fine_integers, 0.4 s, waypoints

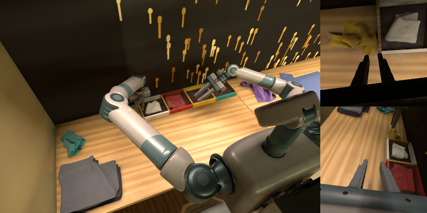R 630 -103 212, 5 77 -64, 100 -3 5, 34. L 747 253 131, 8 3 -100, 5 -100 -2, 24. Base. Camera -119 447 1097, 63 -25 -73, -37 -93 -1
62979,-10311,21192,-17219,-17046,-8587,3447,74685,25280,13059,-31121,-718,-1260,2391,0,0,0

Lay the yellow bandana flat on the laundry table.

58878,-8368,21497,-15625,-15600,-9335,3447,74091,29692,8937,-30879,-5854,-53,2391,-3,-1,2
